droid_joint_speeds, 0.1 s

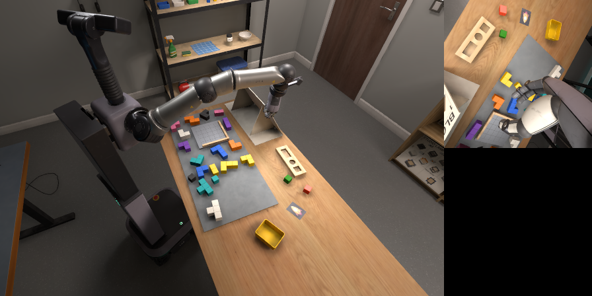R joints 134 28 -24 38 7 -100 99, 514 -422 1169, 37 59 -72, -60 -44 -67, 39, tips 13 14 105, 20 65 105, 5 65 105, -9 34 55. Torso joints 813. Base. Camera -197 -817 1820, 47 45 -76, 68 -73 -1

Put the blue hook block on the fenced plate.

[-0.05, 0.00, 0.02, -0.07, 0.01, -0.03, 0.02, 0.51, 0.000, 0.000, 0.000, 0.000, 0.000, 0.000, 0.000, 0.000, 0.000, 0.000, 0.000, 0.000, 0.000, -0.120, 0.048, -0.53]
